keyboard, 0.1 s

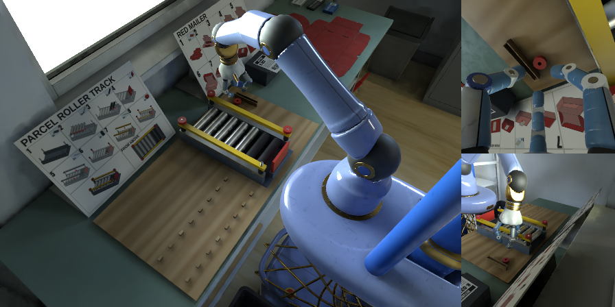R 21 793 921, 16 98 15, -97 13 21, 40, tips 0 -28 146, 24 14 147, -24 14 147. Base. Camera 900, 0 79 61, 100 0 0

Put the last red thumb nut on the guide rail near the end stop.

> d1 f12 w4 q1 x1
